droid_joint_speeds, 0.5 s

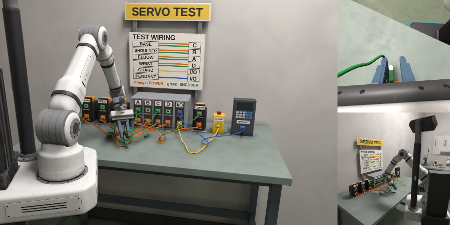R joints -66 42 101 -20 70 159, 301 375 75, 10 -58 -81, -99 -17 0, 23. Torso joints 535. Base. Camera 198 -933 557, 23 94 -27, 97 -23 2

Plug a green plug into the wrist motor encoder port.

[-0.05, 0.05, -0.02, 0.04, -0.02, 0.05, 0.79, 0.000, 0.000, 0.000, 0.000]
